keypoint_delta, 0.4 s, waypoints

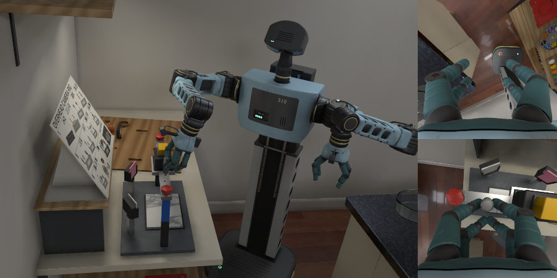R -60 690 1115, -34 94 -8, -29 -3 96, 11, tips 18 -14 130, 19 14 130, -19 5 130, -19 -5 130. L 469 699 1129, 0 100 0, -89 0 46, 60, tips 19 38 131, 19 -38 131, -19 -37 131, -19 38 131. Base. Camera 978, 4 46 89, 100 -9 0

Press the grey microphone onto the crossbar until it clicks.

R499501500496498509502499489t500514494i499475486m500478487r500522487 L500500500496500502504500497t500500500i500501500m500500500r500500500 B500500500
